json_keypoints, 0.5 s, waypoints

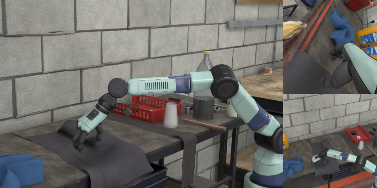R 764 145 993, 11 -28 -95, 80 60 -8, 57, tips 15 11 124, 24 83 125, 6 83 125, -10 40 66, -22 39 60. Camera 687 1647 1524, -7 -97 -22, -100 7 2
{"arm": {"points": [750.7, 178.2, 1107.8, 733.7, 121.5, 996.5, 795.2, 167.9, 990.2], "thumb": [15.4, 11.0, 124.3], "index": [23.7, 83.4, 125.4], "middle": [6.0, 83.3, 124.8], "ring": [-9.8, 40.0, 66.0], "little": [-21.6, 39.3, 59.6]}}

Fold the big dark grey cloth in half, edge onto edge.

{"arm": {"points": [808.7, 37.0, 1070.1, 775.2, 12.3, 951.1, 838.6, 57.0, 949.2], "thumb": [15.4, 10.7, 124.3], "index": [23.7, 83.6, 125.4], "middle": [5.9, 83.4, 124.8], "ring": [-9.8, 39.9, 65.9], "little": [-21.2, 39.4, 59.3]}}
